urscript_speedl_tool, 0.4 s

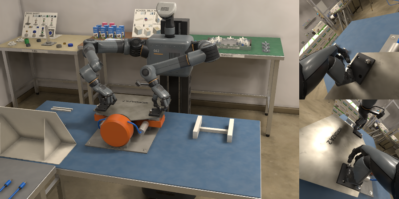R -266 868 1841, 0 100 1, 92 1 -39, 8, tips 17 29 108, 25 63 109, 6 44 75, -13 40 66. L 38 867 1765, -1 100 -1, -78 0 63, 9, tips 17 -28 108, 26 -64 109, 6 -44 75, -13 -40 66. Base. Camera 990, -1 41 91, 100 3 0

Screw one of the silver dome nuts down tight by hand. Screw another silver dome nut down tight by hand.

speedl(in_tool([0.006, 0.004, -0.001, 0.01, 0.00, -1.43]), a=5) # right
rq_move(234) # right
set_thumb([0.000, 0.000, 0.000]) # right
set_index([0.000, 0.000, 0.000]) # right
set_middle([0.000, 0.000, 0.000]) # right
set_ring([0.000, 0.000, 0.000]) # right
speedl(in_tool([0.000, 0.000, 0.000, 0.01, 0.00, -0.01]), a=5) # left
rq_move(230) # left
set_thumb([0.000, 0.000, 0.000]) # left
set_index([0.000, 0.000, 0.000]) # left
set_middle([0.000, 0.000, 0.000]) # left
set_ring([0.000, 0.000, 0.000]) # left
set_base([0.000, 0.000, 0.000])
